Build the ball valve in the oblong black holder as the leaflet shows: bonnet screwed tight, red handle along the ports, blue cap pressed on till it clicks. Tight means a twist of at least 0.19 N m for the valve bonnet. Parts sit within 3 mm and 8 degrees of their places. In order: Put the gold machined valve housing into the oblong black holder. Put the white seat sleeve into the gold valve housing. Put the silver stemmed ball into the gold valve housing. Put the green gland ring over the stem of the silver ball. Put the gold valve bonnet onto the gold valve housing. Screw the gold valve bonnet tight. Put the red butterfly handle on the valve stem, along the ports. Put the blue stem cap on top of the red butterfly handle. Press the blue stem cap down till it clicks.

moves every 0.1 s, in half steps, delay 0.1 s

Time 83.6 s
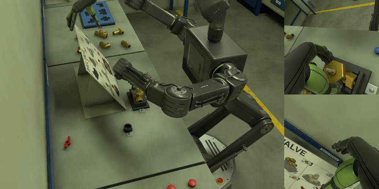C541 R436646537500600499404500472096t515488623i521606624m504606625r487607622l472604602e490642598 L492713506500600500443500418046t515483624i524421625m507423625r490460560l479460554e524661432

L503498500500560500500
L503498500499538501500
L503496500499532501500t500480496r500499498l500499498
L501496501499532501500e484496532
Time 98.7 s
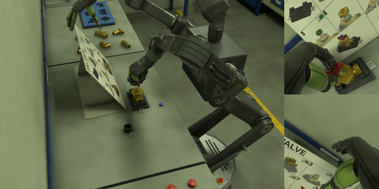C541 R436646537500600499404500472096t515488623i521606624m504606625r487607622l472604602e490642597 L494700506501600500597499525015t516466623i524435625m506436624r490458556l478458551e541622445

hold
L501518499500504500500
L501536501500508500500
L501538501
L503530500
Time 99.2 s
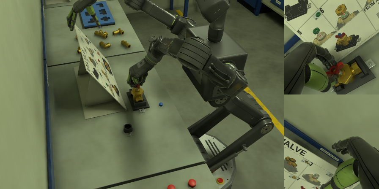C541 R436646537500600499404500472096t515488623i521606624m504606625r487607622l472604602e490642598 L494705506501600500598499522015t516466623i524435625m506436624r490458556l478458551e538625445

L504516498
hold
L503498500
hold
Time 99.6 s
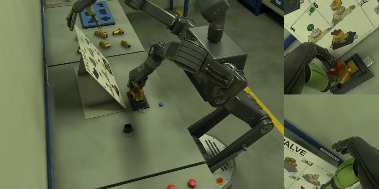C541 R436646537500600499404500472096t515488623i521606624m504606625r487607622l472604602e490642598 L494708506501600500598499522015t516466623i524435625m506436624r490458556l478458551e537626445

Lt500495499r500499500
Lt500498500i500501500m500501500
Lt500501500i500499500m500499500r500501500
Lt500503500i500497500m500496500r500501500
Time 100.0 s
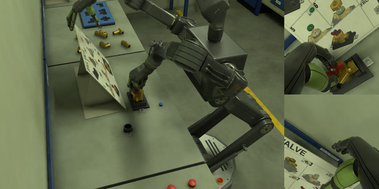C541 R436646537500600499404500472096t515488623i521606624m504606625r487607622l472604602e490642598 L494708506501600500598499522016t515467623i524435625m506436625r490457556l478458551e537626445

Lt500503500i500496500m500496500
hold
Lt500504500i500499500m500498500r500500503l500501503
Lt500505500r500501503
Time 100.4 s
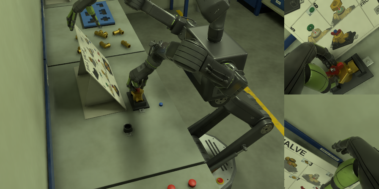C541 R436646537500600499404500472096t515488623i521606624m504606625r487607622l472604602e490642598 L494708506501600500598499522023t515470623i524431625m506432625r490458556l478458551e537626445

L501494499t500505501i500500501m500499501r500501507l501502506
L504482498i500499501m500499501l500501503
L504468498499502501500t500502500m500499500l500500503
L511450497499512501500t500501500i500499500m500499500r500500502l500500502e532482480
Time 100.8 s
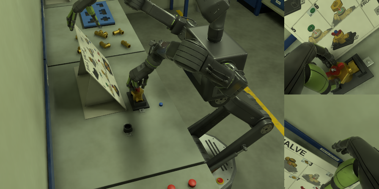C541 R436646537500600499404500472096t515488623i521606624m504606625r487607622l472604602e490642598 L494706506501600500598499522030t515475624i524431626m507430625r490459563l478460556e539625445

L521442492500526500500t500501500r500500502e544488459
L536466487500548500500r500500502e544512429
L550500481500568500500l501500501e539540408
L553524478501576499500e536558402
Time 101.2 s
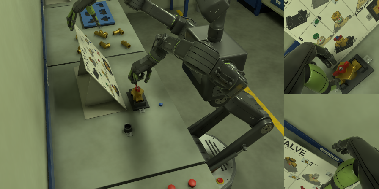C541 R436646537500600499404500472096t515488623i521606624m504606625r487607622l472604602e490642597 L500698504500600499600500494032t515476624i524430626m507430625r490459565l478460558e548627431

L554538479501578499500e533568408
L554546479500580500500l500501501e534574419
L556546481500578500500e533574429
L550542484500570500500e528566447
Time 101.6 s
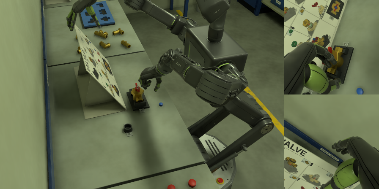C541 R436646537500600499404500472096t515488623i521606624m504606625r487607622l472604602e490642598 L511706499500600499579500439032t515477624i524430626m507430625r490459566l479461559e555642413

L543536486500564500500e521558460
L534528490500550500500e513546471
L524518492500534500500e508530483
L514508497500518500500
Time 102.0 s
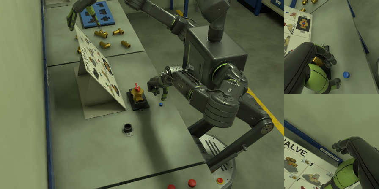C541 R436646537500600499404500471096t515488623i521606624m504606625r487607622l472604602e490642598 L519714496499600500547500412032t515477624i524430626m507430625r490459566l478461560e559652406

hold
L501500501
hold
L500502500t500496500i500505500m500504500
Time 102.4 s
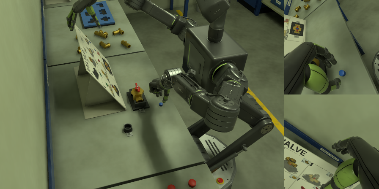C541 R436646537500600499404500472096t515488623i521606624m504606625r487607622l472604602e490642598 L520715496499600500542500409032t515477624i524430626m507430625r490459566l478461560e559653406

L499520504i500503499m500502499
L499542507i500503500m500504500
L500546506t500497500i500502500m500502500
L500538503t500499500i500501500
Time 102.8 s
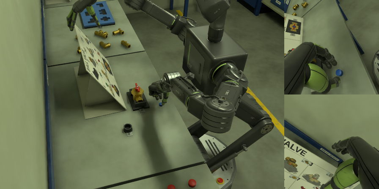C541 R436646537500600499404500472096t515488623i521606624m504606625r487607622l472604602e490642598 L519722497500600500543500410024t515472624i524434625m506434625r490459566l478461560e555656407

L501522501t500496499i500502499m500501499
Lt500501500i500499500m500500501
Lt500501500i500499500m500500501
L503498500t500497501i500503501m500504501
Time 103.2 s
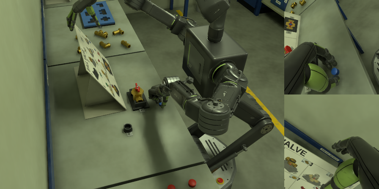C541 R436646537500600499404500471096t515488623i521606624m504606625r487607622l472604602e490642598 L519725497500600500543500410022t515472624i524434625m506434626r490459566l478461560e554657407

Li500504500m500506499
Lt500496500i500505500m500506499
Lt500494500i500506500m500506500
hold
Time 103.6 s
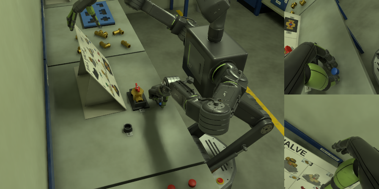C541 R436646537500600499404500472096t515488623i521606624m504606625r487607622l472604602e490642598 L519725497499600500543500410012t515468625i524439626m506441625r490459566l478461560e554657407

Lt500499500i500502500m500501500
Lt500495498i499502499m500501499
Lt501490496i499504498m499503497r500500497l501499498
Lt501487496i499505498m499505498
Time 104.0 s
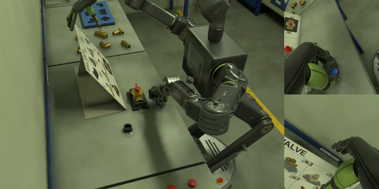C541 R436646537500600499404500472096t515488623i521606624m504606625r487607622l472604602e490642598 L519725497500600500543500410010t515466624i524441626m506442625r490459565l479461559e554657407

Lr500500497l501500497
Li499506498m500505498r500500497l500500498
Ll500500498
Lr500500497l500500498
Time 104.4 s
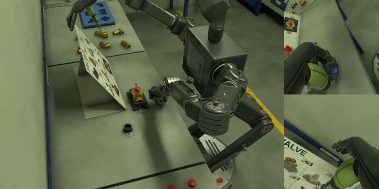C541 R436646537500600499404500472096t515488623i521606624m504606625r487607622l472604602e490642598 L519725497499600500543500410008t515465624i524441625m506443625r490459561l479460556e554657407

L501496501
L497478503500492500500r500499497l501499498e503482506
L489458506500480500500e505468510
L475448509500460500500r500499498l500499498e498456517
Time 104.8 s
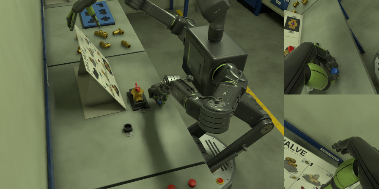C541 R436646537500600499404500472096t515488623i521606624m504606625r487607622l472604602e490642597 L518721497500600500549500413008t515465624i524441625m506443625r490459558l479460553e555654408

L461444513500440500500
L453442516500426500500i498506498r499499498l500499498
L448444518500420500500
L447446519500418500500e463428575
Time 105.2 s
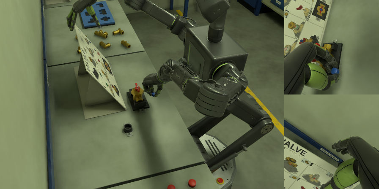C541 R436646537500600499404500472096t515488623i521606624m504606625r487607622l472604602e490642598 L508709500500600499586499449009t515465624i524441625m506443625r490458556l479459551e550641417

L448448518500418500500e465426585
L451452517499420501500e467436589
L455462516499426501500e470448589
L464482513500440500500e472466575
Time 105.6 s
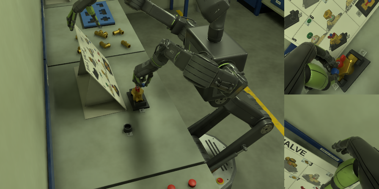C541 R436646537500600499404500472096t515488623i521606624m504606625r487607622l472604602e490642597 L497699504500600499600500506009t515466624i523441625m506443625r490458556l479458551e543627436

L473500508500456500500e474484555
L487506502499478501500e484494532
hold
L504498498501500501500
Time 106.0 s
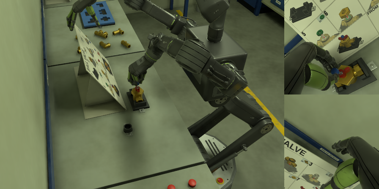C541 R436646537500600499404500472096t515488623i521606624m504606625r487607622l472604602e490642597 L493699505500600499596500526009t515466624i523441625m506443625r490458556l479458551e539625443

hold
L501498499500500500500
hold
L503502500
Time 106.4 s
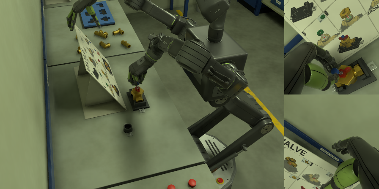C541 R436646537500600499404500471096t515488623i521606624m504606625r487607622l472604602e490642597 L493699505500600500596500527009t515466624i523441625m506443625r490458556l479458551e539625443

L501520501
L499536501
L499528499
hold
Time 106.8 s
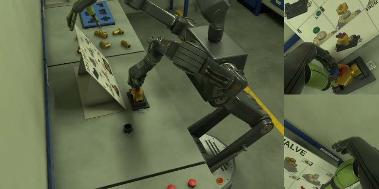C541 R436646537500600499404500472096t515488623i521606624m504606625r487607622l472604602e490642598 L493705506500600499596500527009t515466624i523441625m506443624r490458556l479458551e536627444

hold
Lt500492498i499505499m500503499r500499500
Lt500497500i500502500m500501500
Lt500501500i500499500m500499500r500501500
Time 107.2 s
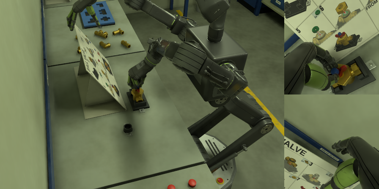C541 R436646537500600499404500472096t515488623i521606624m504606625r487607622l472604602e490642598 L493705506500600499596500527009t515467625i523441626m506443625r490457556l479458551e536627444

Lt500503500i500496500m500497500r500501500
L503498500t500504500i500494500m500495500
Lt500508499i500491499m500490500r500500503l500500503
Lt500506500i500494500r500501504l500501503
